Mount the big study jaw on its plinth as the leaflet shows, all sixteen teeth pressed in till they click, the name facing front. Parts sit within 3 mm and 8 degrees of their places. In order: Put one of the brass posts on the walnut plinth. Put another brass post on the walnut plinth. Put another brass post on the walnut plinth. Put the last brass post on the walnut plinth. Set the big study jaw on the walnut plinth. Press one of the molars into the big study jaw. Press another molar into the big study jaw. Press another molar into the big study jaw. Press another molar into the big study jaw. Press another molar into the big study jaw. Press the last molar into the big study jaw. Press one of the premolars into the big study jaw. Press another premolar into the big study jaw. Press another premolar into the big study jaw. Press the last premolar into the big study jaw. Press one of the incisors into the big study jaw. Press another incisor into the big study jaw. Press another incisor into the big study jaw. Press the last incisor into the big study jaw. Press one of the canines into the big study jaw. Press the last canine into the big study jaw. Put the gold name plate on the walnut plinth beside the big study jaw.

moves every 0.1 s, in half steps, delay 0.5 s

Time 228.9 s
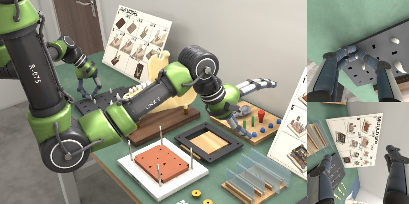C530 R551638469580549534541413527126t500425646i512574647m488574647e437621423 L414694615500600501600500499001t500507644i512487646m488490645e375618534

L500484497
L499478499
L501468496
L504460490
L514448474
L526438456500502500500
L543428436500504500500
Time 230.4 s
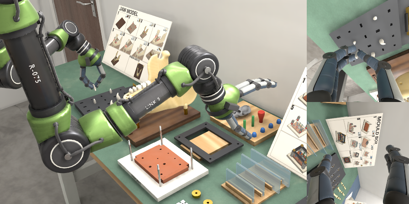C530 R551638469580549534541413527126t500425646i512574647m488574647e437621423 L425674600499600502600501496001t500507643i512487646m488490645e373620520

L576458398497506500500
L575468403
L572476411499504499500
L562490421
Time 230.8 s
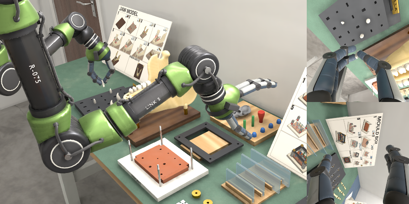C530 R551638469580549534541413527126t500425646i512574647m488574647e437621423 L436664586499600502600501494001t500507643i512487646m488490645e371621515

L551504433499504499500
L537518450
L523526467
L514526483
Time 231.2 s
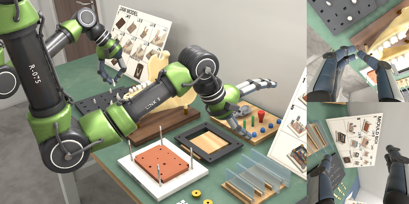C530 R551638469580549534541413527126t500425646i512574647m488574647e437621423 L450656567499600501600501490001t500507643i512487646m488490645e371621513

L506522491
L500514497
hold
hold
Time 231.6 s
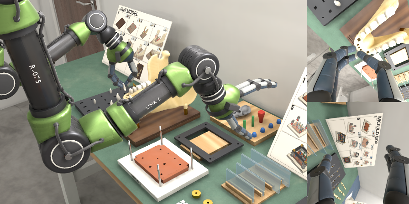C530 R551638469580549534541413527126t500425646i512574647m488574647e437621423 L459657557499600501599501489001t500507643i512487646m488490645e371621513

hold
hold
hold
hold
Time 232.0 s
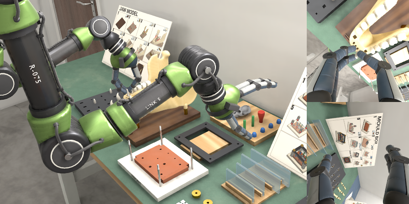C530 R551638469580549534541413527126t500425646i512574647m488574647e437621423 L460660555499600501599501488001t500507643i512487646m488490645e371621513

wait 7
L500500503497504506500
L500502506495506511500
L500504506495506511500
L500508503496506510500
L499510501
L499510499
L497510500
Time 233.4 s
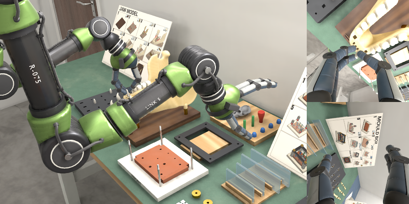C530 R551638469580549534541413527126t500425646i512574647m488574647e437621423 L460661556498600500599502487001t500507643i512487646m488490645e373621514

L499510499
L499508499
L499506499
L499506499
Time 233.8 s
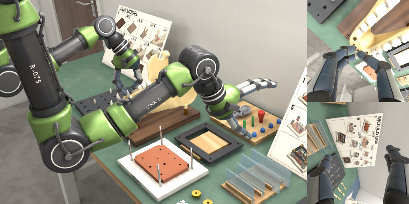C530 R551639469580549534541413527126t500425646i512574647m488574647e437621423 L461662556493600498599507484001t500507643i512487646m488490645e375621515

L497506500
hold
L499500501
hold
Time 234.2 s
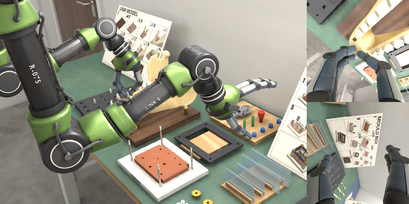C530 R551638469580549534541413527126t500425646i512574647m488574647e437621423 L461664556492600498598507484001t500507643i512487646m488490645e375621515

hold
L499504499
L499508499
L499510499
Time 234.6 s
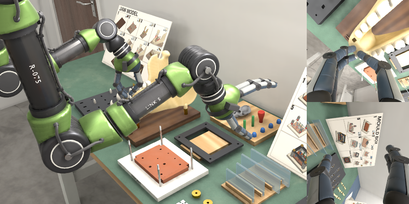C530 R551639469580549534541413527126t500425646i512574647m488574647e437621423 L461665556493600498598507484001t500507643i512487646m488490645e375621515

L499510499
L499510499
L499510499
Lm500503499
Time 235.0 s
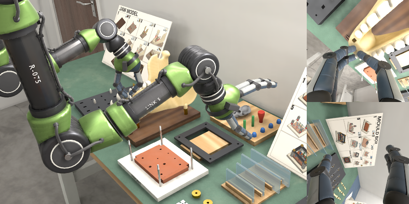C530 R551638469580549534541413527126t500425646i512574647m488574647e437621423 L461665557493600498598507484001t500507643i512487646m488490645e375621515

hold
hold
L497506500t500498499m500502499
L497502500t500501500m500501500
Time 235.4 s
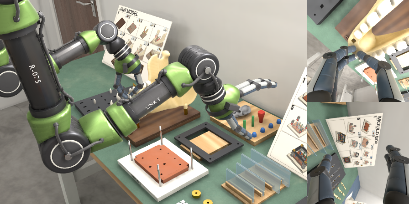C530 R551638469580549534541413527126t500425646i512574647m488574647e437621423 L461666556493600498598507484001t500507643i512487646m488490645e375621515

L497500500m500499500
L497498500m500501500
Lm500501500
L499498501m500501500
L499496501i500499500
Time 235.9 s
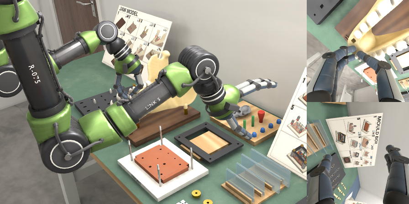C530 R551638469580549534541413527126t500425646i512574647m488574647e437621423 L461666556492600498598507484001t500507643i512487646m488489645e375621515

L499494501
L497486500i500500499
L497476500i500501500m500502499
L496474501
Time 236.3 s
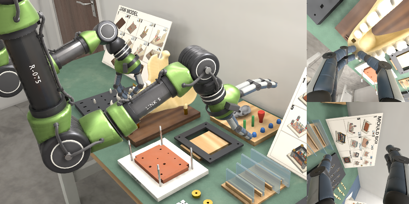C530 R551638469580549534541413527126t500425646i512574647m488574647e437621423 L461666556492600498598507484003t500508643i512487646m488488645e375621515

L490476507i500501500
L475476526500498500500t500503501m500500501
L457478545t500505501i500499500m500499501
L437488568501496499500t500505502m500498501
L424500582503494497500t500504502m500498501
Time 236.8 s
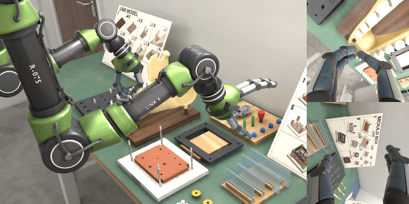C530 R551638469580549534541413527126t500425646i512574647m488574647e437621423 L461664557493600498598507484003t500508643i512487646m488488645e375621515

L415514591501492496500
L412522591501492496500
L415534593503490497500
L417546595504490496500
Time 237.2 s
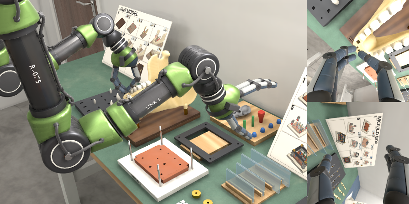C530 R551639469580549534541413527126t500425646i512574647m488574647e437621423 L456660561493600498599507485005t500511644i512488646m488489646e374621515

L420554595504490496500
L424558590504492496500
L429556582503492497500
L435552573504494499500
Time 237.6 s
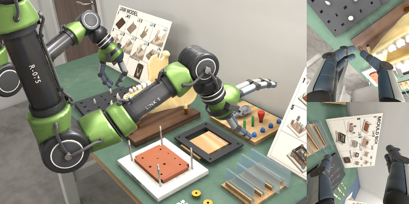C530 R551638469580549534541413527126t500425646i512574647m488574647e437621423 L445662575495600498599505489009t500514646i512487646m488487646e372621515

L443546565504494499500
L454544556
L467540540
L479538527501498499500
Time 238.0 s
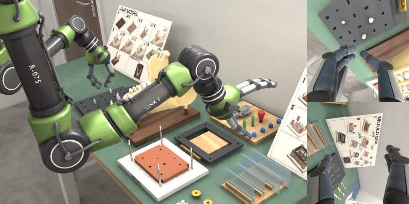C530 R551638469580549534541413527126t500425646i512574647m488574647e437621423 L430671592498600499600502495009t500514646i512487646m488487646e372621518

L487530513
L494522506
L497512503
hold
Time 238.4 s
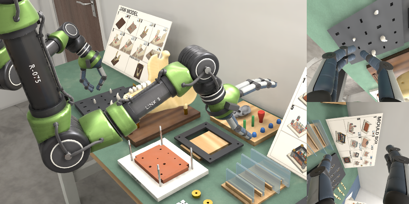C530 R551638469580549534541413527126t500425646i512574647m488574647e437621423 L421679602499600501600501498009t500514646i512487646m488487646e373620522

hold
hold
hold
hold
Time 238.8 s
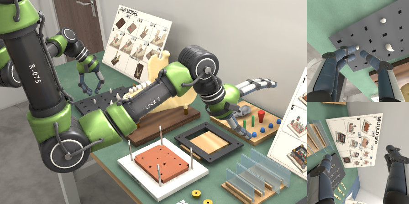C530 R551638470580549534541413527126t500425646i512574647m488574647e437621423 L419685606500600501600500499009t500514646i512487646m488487646e373620525

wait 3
L499514499
L499528499
L499538499
L499538499
L499532499
L499524499
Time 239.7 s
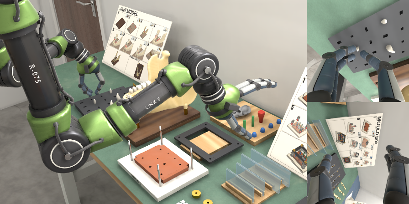C530 R551638469580549534541413527126t500425646i512574647m488574647e437621423 L419686606500600501600500499009t500514646i512487646m488487646e373620525

L500514497
hold
hold
hold
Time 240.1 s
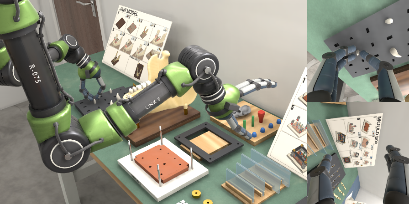C530 R551638469580549534541413527126t500425646i512574647m488574647e437621423 L419692606500600501600500499009t500514646i512487646m488487646e374620526

hold
hold
Lt500494498m500505498
hold
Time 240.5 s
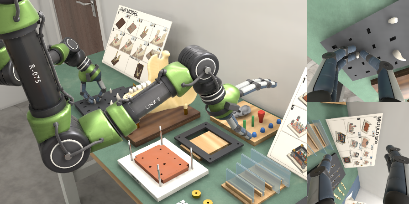C530 R551638469580549534541413527126t500425646i512574647m488574647e437621423 L419694606500600501600500499009t500514646i512487646m488487646e374619526

Lt500494498m500505498
Lt500495499m500505498
Lt500495499m500505498
hold
Lt500496498
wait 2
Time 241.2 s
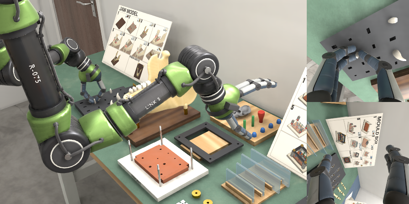C530 R551638469580549534541413527126t500425646i512574647m488574647e437621423 L419694606500600501600500499003t500509644i512487646m488490645e374619526

L497494500
L497490500
L497482500
L499476499
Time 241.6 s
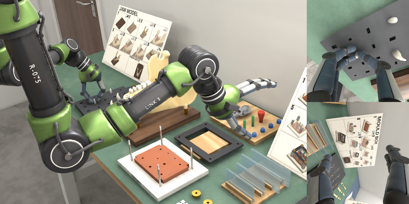C530 R551638469580549534541413527126t500425646i512574647m488574647e437621423 L419694606500600501600500499002t500508644i512487646m488491645e374619526

L501466496
L507456490
L518442478
L530430463500502500500
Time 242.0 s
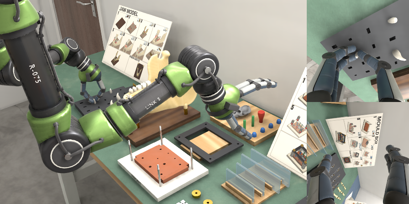C530 R551638469580549534541413527126t500425646i512574647m488574647e437621423 L419694606500600501600500499002t500508644i512487646m488491645e374620526

L546422444500504500500
L557416427500506500500
L564416417500506500500
L566418408500506500500
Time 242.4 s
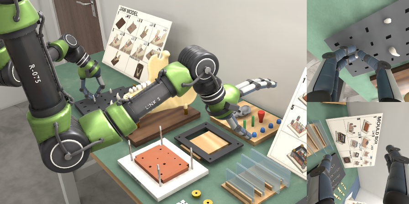C530 R551638469580549534541413527126t500425646i512574647m488574647e437621423 L419688605500600501600500499001t500507644i512487646m488491645e373620524

L569420405499506499500
L571426404497506500500
L572432403497506500500
L573442404499506499500
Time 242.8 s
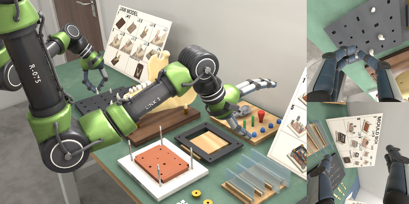C530 R551638469580549534541413527126t500425646i512574647m488574647e437621423 L427675596500600502600500496001t500507644i512487646m488491645e372621518

L572456408499506499500
L568468415499506499500
L560486427
L553502440
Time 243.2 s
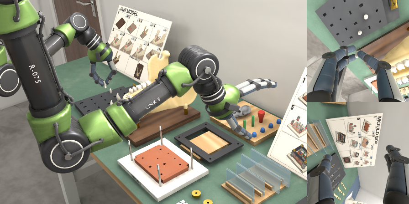C530 R551638469580549534541413527126t500425646i512574647m488574647e437621423 L439662581499600502600501493001t500507644i512487646m488491645e371621514

L537516456500502500500
L525524471
L511526483
L504524493
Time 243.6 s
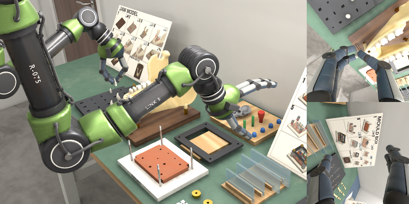C530 R551638469580549534541413527126t500425646i512574647m488574647e437621423 L450655568499600501599501490001t500507644i512487646m488491645e371621513

L500516497
L499506499500500497500
hold
hold
